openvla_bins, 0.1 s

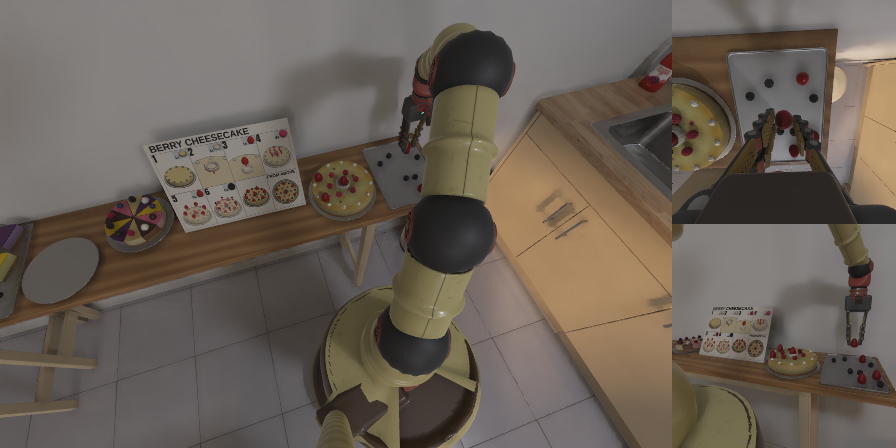R 255 -285 1007, 0 49 87, 96 -26 14, 29. Base. Camera 865, 0 -49 -87

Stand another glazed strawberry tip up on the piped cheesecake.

114 139 118 128 128 128 48 128 128 128
